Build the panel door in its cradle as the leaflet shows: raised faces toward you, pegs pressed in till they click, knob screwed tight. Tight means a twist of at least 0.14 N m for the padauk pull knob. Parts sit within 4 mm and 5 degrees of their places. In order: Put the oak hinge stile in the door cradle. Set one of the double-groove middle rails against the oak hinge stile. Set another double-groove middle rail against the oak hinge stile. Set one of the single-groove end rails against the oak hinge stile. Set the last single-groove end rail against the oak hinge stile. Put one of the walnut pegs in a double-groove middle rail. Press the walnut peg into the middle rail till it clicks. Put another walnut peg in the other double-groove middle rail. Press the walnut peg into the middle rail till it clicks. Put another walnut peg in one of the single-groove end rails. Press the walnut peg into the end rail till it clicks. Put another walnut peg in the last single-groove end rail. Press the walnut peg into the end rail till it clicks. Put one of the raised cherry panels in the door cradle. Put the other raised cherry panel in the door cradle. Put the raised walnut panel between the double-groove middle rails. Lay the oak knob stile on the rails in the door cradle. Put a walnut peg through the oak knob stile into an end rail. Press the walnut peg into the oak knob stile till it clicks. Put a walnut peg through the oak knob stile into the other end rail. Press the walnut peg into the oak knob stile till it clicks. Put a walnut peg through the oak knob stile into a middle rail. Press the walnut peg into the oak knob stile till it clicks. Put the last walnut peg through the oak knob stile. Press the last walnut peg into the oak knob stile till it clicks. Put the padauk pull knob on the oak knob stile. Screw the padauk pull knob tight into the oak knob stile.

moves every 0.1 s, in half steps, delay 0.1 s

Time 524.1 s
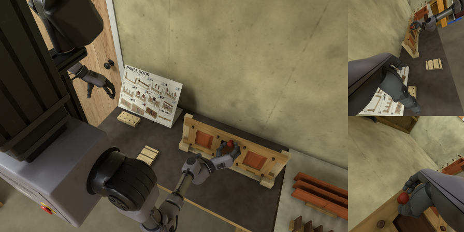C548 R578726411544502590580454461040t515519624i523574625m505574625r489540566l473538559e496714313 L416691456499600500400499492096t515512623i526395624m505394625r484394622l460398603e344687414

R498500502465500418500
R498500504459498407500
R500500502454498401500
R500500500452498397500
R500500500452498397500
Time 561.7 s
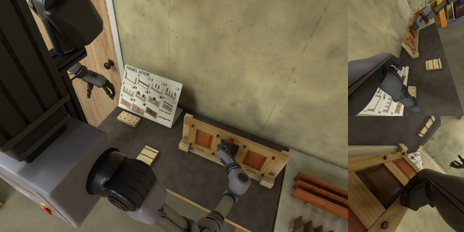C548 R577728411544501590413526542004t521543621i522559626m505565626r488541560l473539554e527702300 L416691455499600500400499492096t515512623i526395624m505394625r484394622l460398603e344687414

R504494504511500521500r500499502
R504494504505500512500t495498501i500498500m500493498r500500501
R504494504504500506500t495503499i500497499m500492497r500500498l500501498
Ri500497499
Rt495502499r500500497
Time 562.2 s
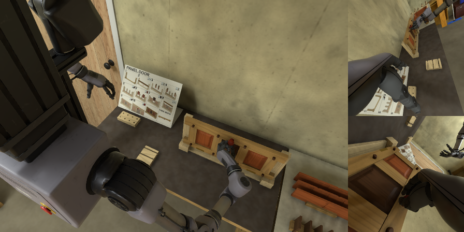C548 R577727412544500590410507544009t520537623i521558624m505565626r489541562l473538556e525703304 L416691455499600500400499492096t515512623i526395624m505394625r484394622l460398603e344687414

Rr500500497l500501498
Rt495503499
R504494502504500506500t496505499i500499500m500491497r500501498l500501498
R504494502509500521500m500490497r500501498l500501498
R504494504516500535500i500499500
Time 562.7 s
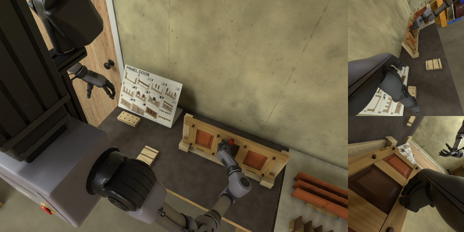C548 R577727412544500590410505544008t520537623i521557624m505565626r488541558l472540553e525703304 L416691455499600500400499492096t515512623i526395624m505394625r484394622l460398603e344687414

R504496504521500545500t496504499m500491497r500501498l500500498
R502496504523500547500t495502499i500501500m500491497r500501499l500500499
R502494504523500545500t496501499i500503500m500492497r500500501l500499500
R504494504520500539500t497501500i500503501m500493498r500499503l500499502
R504496504516500531500l500499503
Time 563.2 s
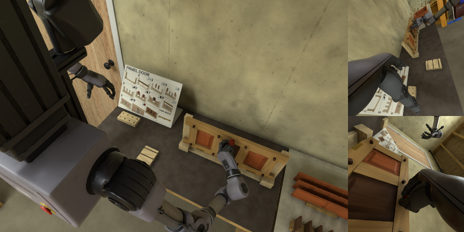C548 R577727412544501590417463541014t519533624i521557624m505566627r488542556l472540551e522705311 L416691455499600500400499492096t515512623i526395624m505394625r484394622l460398603e344687414

R504496504514500527500t497509498i500499500r500499503
R502496504511500521500t498513496i500496499m500493497r500501500l500500501
R502498502507500514500t498511497i500497499m500494498r500501498l500500498
R504496502504500508500t499510498i500498500
R504496502502500504500t499509498r500500499l500500499
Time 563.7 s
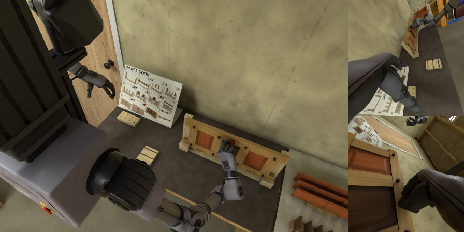C548 R577727412544500590428440535017t518530625i521559625m505565627r488542558l473539553e520707316 L416691456499600500400499492096t515512623i526395624m505394625r484394622l460398603e344687414

Rt500510497i500498499
Rt500509498i500499499m500494498r500500501
Rt499508498m500495498l500500501
Rt500509498i500498500m500494498r500499502l500500502
R502498502504500508500t501514496i500496499m500493497r500500501l500500501
R502498502509500521500t501517495r500500499l500500499
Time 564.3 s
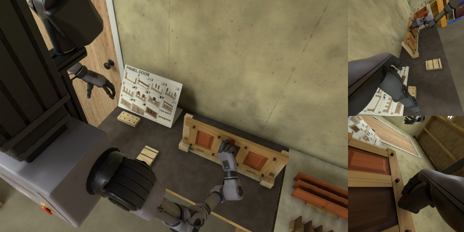C548 R577727412544500590430438535018t518529625i522560625m505566627r488542559l473539554e519707316 L416691455499600500400499492096t515512623i526395624m505394625r484394622l460398603e344687414

R502498502516500535500t501515496r500501498l500501498
R502498502521500545500r500501497
R502498502523500547500t501515496m500491498l500501498
R502498500521500545500
R502498500520500539500
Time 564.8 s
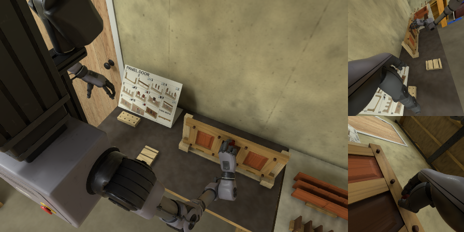C548 R577727412544500590453415523015t519532625i521557624m505566627r488543556l472540552e516708320 L416691456499600500400499492096t515512623i526395624m505394625r484394622l460398603e344687414

R502500500516500533500t500510497i500499500m500492497
R504500500512500529500t498505498i500501500
R504502498509500523500t497503499i500502501m500493498r500500501l500500501
R504502498507500516500t496502500i500503501m500494498r500499502l500499502
R504502498503500510500t497502500r500499503l500499503
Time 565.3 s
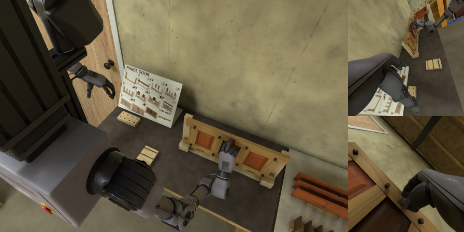C548 R577726413544500590481402509012t520534624i521557624m505566627r488543556l472540551e511710323 L416691456499600500400499492096t515512623i526395624m505394625r484394622l460398603e344687414

Rt497502499r500499503l500499503
Rt497501499i500501500r500499503l500499503
Rr500499503
Rr500499503l500499502
Rt498507499i500499500m500493498r500500501
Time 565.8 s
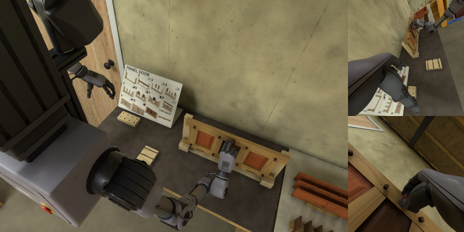C548 R577726413544500590484402507014t519533624i522559625m505566627r488541561l473539555e510710323 L416691456499600500400499492096t515512623i526395624m505394625r484394622l460398603e344687414

R504504496502500508500t498511497i500496499m500491497r500501498l500500499
R504504496509500521500t499512497r500500497l500500498
R504504498514500535500t498508497i500498499r500500497
R504504498519500545500t498506498i500501500m500491497r500501497l500501498
R502504498521500549500t499504499i500502501m500492497r500501498
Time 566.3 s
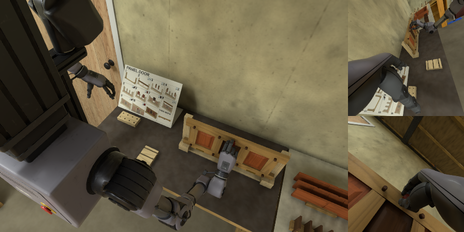C548 R577726413544500590498400501013t519534624i521557624m505567628r488541559l473538554e508711323 L416691456499600500400499492096t515512623i526395624m505394625r484394622l460398603e344687414

R502504498519500545500r500501500
R502506496518500541500t500506498m500491497r500500501
R500508496514502535500t500505498i500499499
R500510496510502529500t499504499i500499499m500492497l500500501
R500510498509500523500r500499501
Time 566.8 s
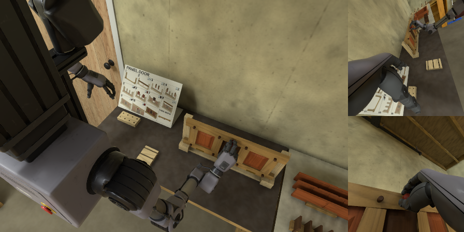C548 R577725413544499590536408482016t518533624i522559625m505567628r488542558l472539553e501713322 L416691456499600500400499492096t515512623i526395624m505394625r484394622l460398603e344687414

R498510498505500516500t501510498i500498500m500490497
R498508496501500512500t502515496i500496499m500487496r500500499l500500499
Rt502515495i500495498m500486495r500501498l500500498
Rt502512496i500496498m500487495l500501498
Rt501508498i500498500m500488496r500501498l500501498
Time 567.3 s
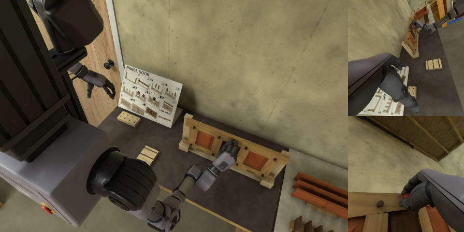C548 R577725413544499590547415476014t519534624i521558625m505568628r488542558l472539553e499713321 L416691456499600500400499492096t515512623i526395624m505394625r484394622l460398603e344687414

Rt500506498i500499500m500489496
Rt495506498i500498500m500488496
R500512496502500508500t495504498i500499499m500489496
R500512496507500522500t495503499m500490497
R500512496514498537500i500501500r500500501l500500501
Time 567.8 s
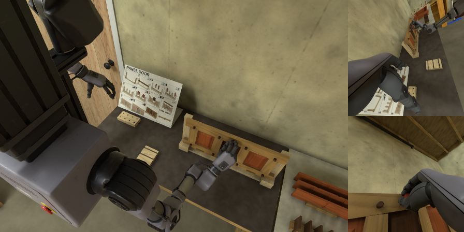C548 R577725413544499590549416475011t520536624i521557624m505567627r488543556l472540551e499713321 L416691456499600500400499492096t515512623i526395624m505394625r484394622l460398603e344687414

R500512494519498547500t497505498i500499500
R500514496519500549500t498509498m500488496
R498514496517500547500t499509498
R498516496515500543500t501509498r500500499l500500499
R498516494514500537500t501507498i500501500
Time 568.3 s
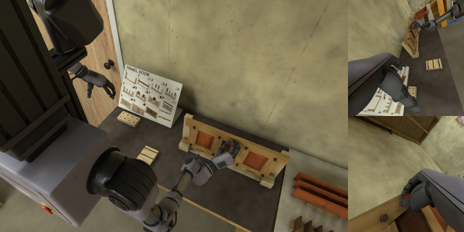C548 R578724413544499590575446462013t517534624i521556624m505569628r488543557l472540552e495714316 L416691456499600500400499492096t515512623i526395624m505394625r484394622l460398603e344687414

R498516494510498529500t501505499i500502501m500489496
R500516494507498522500t500504499i500502501r500499501l500499501
R500514496503500518500t499503499m500491497r500499503l500499502
R498514496501500512500t498503499m500493497r500499504l500499503
R498514494500500506500t498502499r500499504l500499503
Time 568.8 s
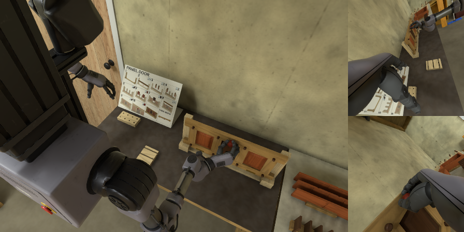C548 R578724413544499590586471458016t518532625i522560625m505567628r488542558l472539552e497714312 L416691456499600500400499492096t515512623i526395624m505394625r484394622l460398603e344687414

Rr500499503l500499503
Rt498503499m500494498r500499503l500499503
Rt499508498i500497499m500493498r500500501l500500501
Rt499511497i500496498m500492497r500501498l500501499
R498512494502500508500t500512497i500495498m500491497r500500497l500500498
R498512494507500520500t499510497r500500497l500500498
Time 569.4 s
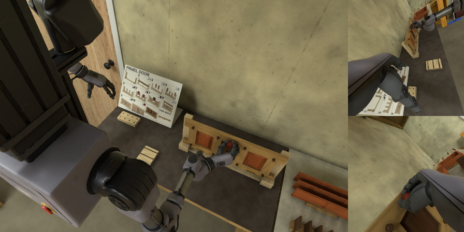C548 R578724413544499590587473458015t519533624i522560625m505566627r488541561l473539555e497714311 L416691456499600500400499492096t515512623i526395624m505394625r484394622l460398603e344687414

R498510494512502533500t499510497r500501497l500501498
R498510496519500545500r500501497l500501498
R498512496521498549500t500509497m500494498l500501498
R498512494519500545500t501507498i500498500r500501498l500501498
R496514496516500541500t501506498i500499500
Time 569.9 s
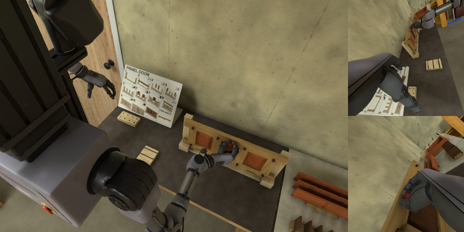C548 R578724413544499590589512456010t518535624i521557624m505564626r488542557l472540552e504712307 L416691456499600500400499493096t515512623i526395624m505394625r484394622l460398603e344687414

R496516496514498535500t500503500i500501501m500495499r500501500
R494516496510498529500t499501500r500499502l500499501
R494516496509500525500t497498501i500503501m500495499r500499503l500499502
R494514496507500518500t496497500i500502500m500495499r500498505l500498504
R496512496503500512500t496498500r500499505l500499504
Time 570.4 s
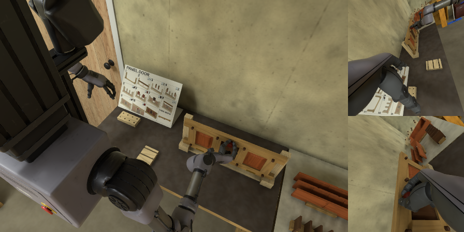C548 R578724412544499590583538459012t519535624i521559625m505565627r488542558l472539552e509710304 L416691456499600500400499492096t515512623i526395624m505394625r484394622l460398603e344687414

Rr500499505l500499504
R496510498
Rt498501500l500499502
Rt498502499i500498499m500497498
hold
R498502500500500500500i500499500r500500499l500500499
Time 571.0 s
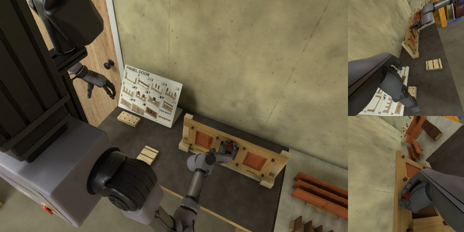C548 R578725413544500590581543461015t518533624i522560625m505565627r489541564l473537558e511710304 L416691456499600500400499492096t515512623i526395624m505394625r484394622l460398603e344687414

Rt498502500m500496499
hold
hold
R500500500500500500500i500498499
hold
hold
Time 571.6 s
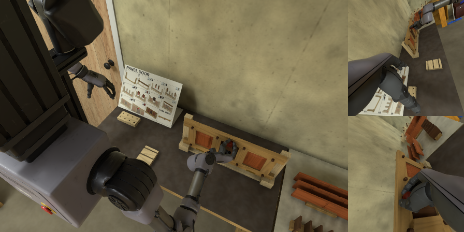C548 R578724413544499590581544461015t517533624i522561625m505565627r489541563l473538557e511710304 L416691456499600500400499492096t515512623i526395624m505394625r484394622l460398603e344687414

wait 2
Rt500501500i500499500m500498500
Rt500501500i500500501m500499500
Rt500499500i500501500m500501500
Rm500501500
Rt500498500i500501499m500501500
Ri500501500m500501500
Rt500495500i500505500m500505500
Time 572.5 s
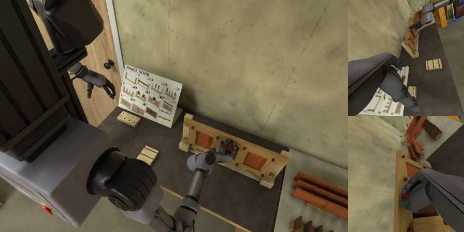C548 R578724413544499590581544461018t517531625i522562625m505567627r489541563l473538557e511710304 L416691456499600500400499492096t515512623i526395624m505394625r484394622l460398603e344687414

Rt499492500i501509500m500507499r500500501l500500501
Rt498490500i501514500m500510498r500500502l500500502
Ri501509500m500506498r500499503
Ri500503500m500501499
Rm500498500l500500501
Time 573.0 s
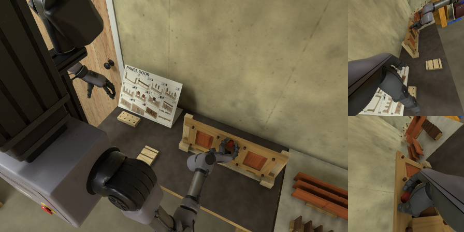C548 R578724413544499590581544461040t516521625i523575625m505576625r489540566l473538559e511710304 L416691456499600500400499492096t515512623i526395624m505394625r484394622l460398603e344687414

R498502498494500492500t499499500
R498508496485500475500
R498510496477500457500
R498506498471500440500
R498502498468502430500
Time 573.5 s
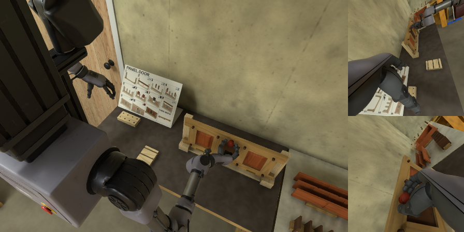C548 R578726412544501590588518457039t515520625i523574625m505574625r489540566l473538559e506711305 L416691456499600500400499492096t515512623i526395624m505394625r484394622l460398603e344687414

R498502500466502428500
R498500500468502430500
R498500500468500430500
R498500502466500428500
R498500502465500422500
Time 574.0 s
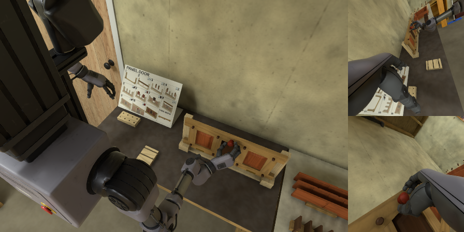C548 R578726412544501590576446464039t515520625i523574625m505574625r489540566l473538559e496714314 L416691456499600500400499492096t515512623i526395624m505394625r484394622l460398603e344687414

R498500502463500416500
R498500502457500407500
R500500502454500401500
R502502500454498401500
R502502500454498399500
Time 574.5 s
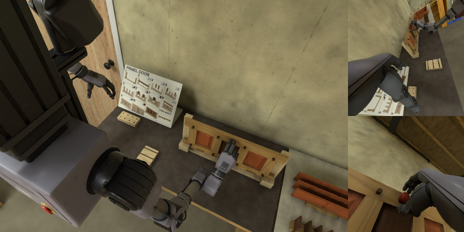C548 R577727412545501589496400503039t515520625i523574625m505574625r489540566l473538559e508711323 L416691456499600500400499492096t515512623i526395624m505394625r484394622l460398603e344687414

R502500498454498401500
R502500498452498399500
R504500496452498401500
R504500496452498399500
R502498496452498399500
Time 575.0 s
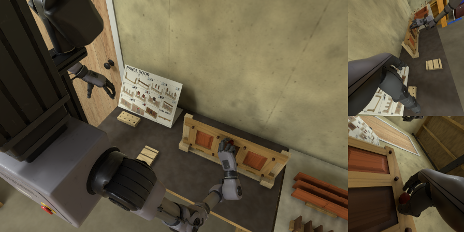C548 R578727412545500589421453540039t515520625i523574625m505574625r489540566l473538559e521706313 L416691456499600500400499492096t515512623i526395624m505394625r484394622l460398603e344687414

R502498498452498399500
R502498498452498401500
R502498498452498403500
R502496496452498401500
R502496498454498405500
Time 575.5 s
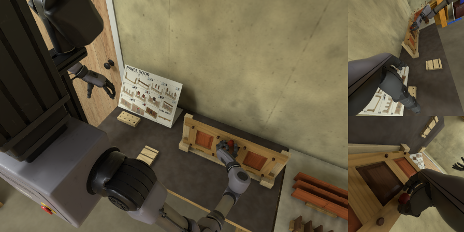C548 R578727412545500590420544540039t515520625i523574625m505574625r489540566l473538559e527701300 L416691456499600500400499492096t515512623i526395624m505394625r484394622l460398603e344687414

R502496498459498415500
R500498500462498426500
R498500500464498428500
R502500500464498430500t500501500m500499500
R504498498471500446500t500505500i500496500m500496500
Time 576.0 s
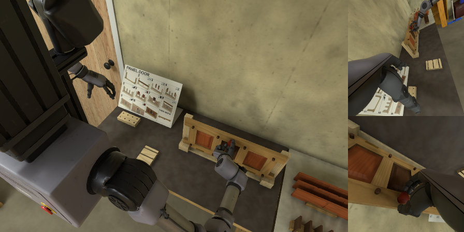C548 R578727412544499590477597512039t515520625i523574625m505574625r489540566l473538559e534695293 L416691456499600500400499492096t515512623i526395624m505394625r484394622l460398603e344687414

R504498498484502467500t500508500i499493500m500492500
R500500500491500483500t500511500i499490500m500490500
Rt500505500i500495500m500495500
Rt500500499i500495500m500498500
R500500500t501510497i500495499m500495498
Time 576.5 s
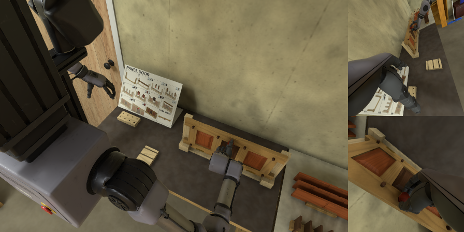C548 R578726412544500590499600500025t515527625i522566626m505567626r489540566l473538559e534695294 L416691456499600500400499492096t515512623i526395624m505394625r484394622l460398603e344687414

Rt502525491i499488496m500488495r500500498l500500498
R500500500504500508500t504537484i499483493m500482492r500500497
R500502500511500523500t504537484i499482493m500482492l500500497
R498502500518500539500r500500497
R498502500523500549500t507536484m500482492r500500497l500500498
R498504500525500552500l500500498
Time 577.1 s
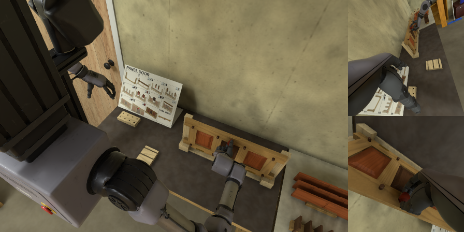C548 R578726412544501590483598507021t511529624i522564625m505566625r489540563l473538557e534695294 L416691456499600500400499492096t515512623i526395624m505394625r484394622l460398603e344687414

R498502500525500550500t513537484r500500497l500500498
R498500500521500543500
R500500500520502537500t519535485i499488496r500501497l500501498
R498500502516502531500t522534486l500501498
R498498502513500525500t516532486i499491497r500501498l500501498
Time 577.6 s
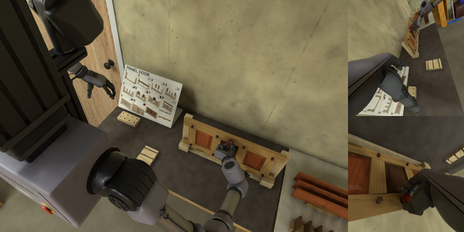C548 R578727412544501590446580526019t508530624i522560624m505568626r489540559l473538554e532697294 L416691456499600500400499492096t515512623i526395624m505394625r484394622l460398603e344687414

R498496502511500517500t505528488i499491497m500477490r500501499l500501498
R500492504508500508500t495512495i499491497m500482493r500501499
R502490502504500504500t494507498i499490497r500502499l500501499
R502490502t494506498m500485494l500501499
Rt494502500i499492498m500487495
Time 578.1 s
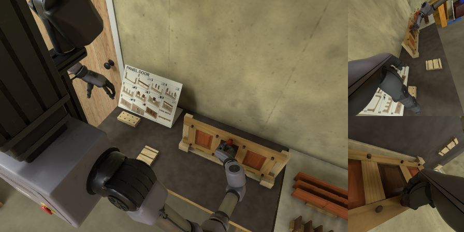C548 R578727412544501590435569531000t524551617i521559624m505564625r488542556l472539551e531698296 L416691456499600500400499492096t515512623i526395624m505394625r484394622l460398603e344687414

Rt493498501i500494498m500489496
Rt493493503i500497499m500492497
R502494502507500512500t492490505i500498500m500493498
R502494502514500529500t492488505i500499500m500494498r500500501l500500501
R502494502521500543500t492487505i500499500m500495498r500499502l500499502
R502494504525500550500t493487504r500499503l500499503
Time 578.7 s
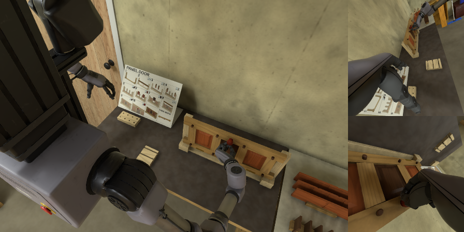C548 R578728411544501590428561534000t523549619i522560625m505564627r488543556l472540551e530699296 L416691455499600500400499492096t515512623i526395624m505394625r484394622l460398603e344687414

R502494504525502548500t493488504i500500499m500495498r500499504l500499503
R504492504522502541500t494489504i500501500r500499504l500499503
R504494502518500535500t494489503l500499503
R506494504514500527500r500499503l500499503
R504494504509500519500t494492502
